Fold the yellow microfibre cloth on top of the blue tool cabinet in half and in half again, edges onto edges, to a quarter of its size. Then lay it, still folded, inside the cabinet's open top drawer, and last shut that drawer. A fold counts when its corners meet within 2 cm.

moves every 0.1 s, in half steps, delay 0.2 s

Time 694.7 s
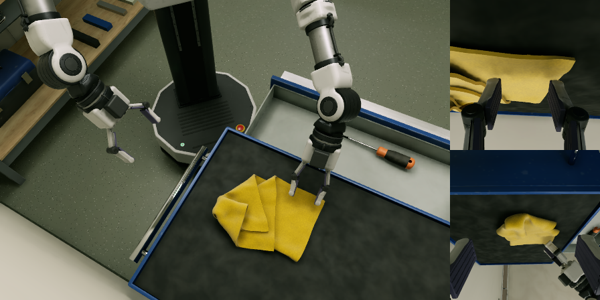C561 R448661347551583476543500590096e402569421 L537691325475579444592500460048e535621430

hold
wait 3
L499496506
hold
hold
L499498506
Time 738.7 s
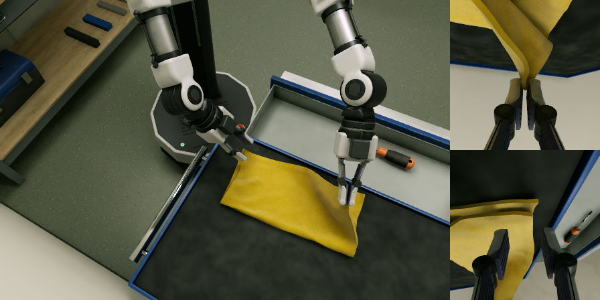C561 R502686355556582490537486592034e446593418 L553671316489564424599500485004e540617432

R498498503
hold
R501500503
R503504502
R504506500
R505506499
R507506500
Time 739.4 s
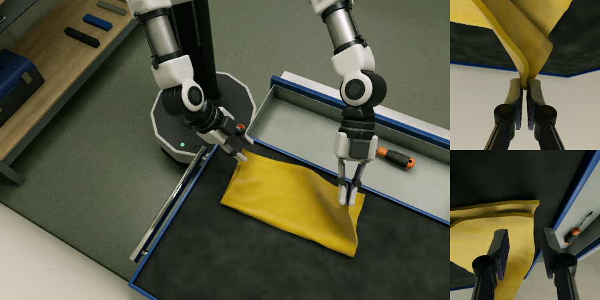C561 R502687354556582490537486592034e446594418 L553671316489564424599500485004e540617432

R507506500
R507506500
R505506499
R506508501
R506508501
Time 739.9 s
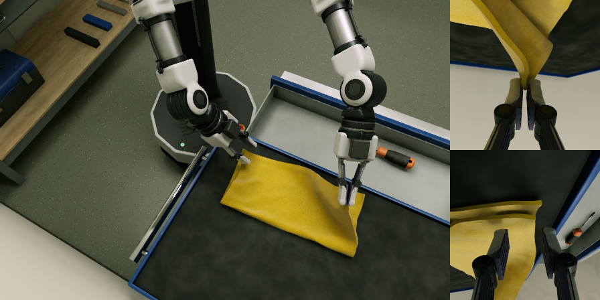C561 R504689353556582490537486592034e447596417 L553671316489564424599500485004e540617432

R507506500
R503506499
R499510502
R496512502
R498512503
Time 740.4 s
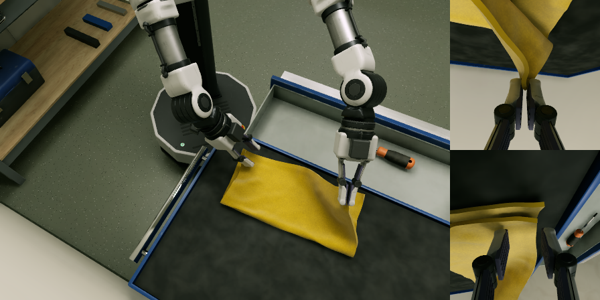C561 R506691353556582490537486592034e448599416 L553671315489564424599500485004e540617432

R498510503
R498510503
R498512503
R498498503
R498496503
